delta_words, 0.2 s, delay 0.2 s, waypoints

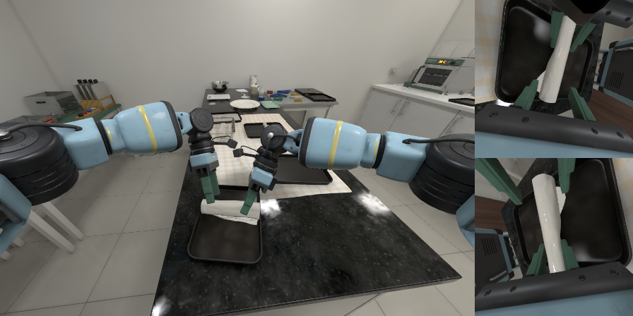R 22 373 288, -40 81 -43, 8 50 86, 28. L -69 348 312, 20 84 -51, -8 -50 -86, 60. Base. Head 0 35. Camera 411, 0 57 82, 100 0 0

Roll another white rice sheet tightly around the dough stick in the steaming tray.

R left 1 down 1 tipaway 0 close 2 L down 9 near 5 tipaway 0 close 1 B499500500
